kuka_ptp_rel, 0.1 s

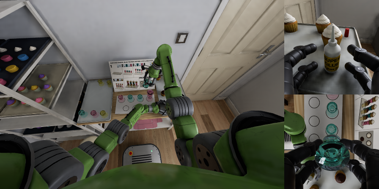R joints -3 6 80 26 75 -142 66, 568 -93 262, 0 31 -95, 100 0 0, 26, tips 19 -21 146, 18 21 146, -18 22 146, -18 -21 146. L joints -32 10 32 15 116 -58 -17, 456 -258 36, 13 -96 -24, -99 -13 0, 52, tips 18 34 147, 18 -34 147, -18 -34 147, -18 33 147. Torso joints 757. Base. Camera 104 -8 811, 54 -5 -84, -9 -100 0

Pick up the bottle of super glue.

R: GRIP(11.9)
L: GRIP(52.6)
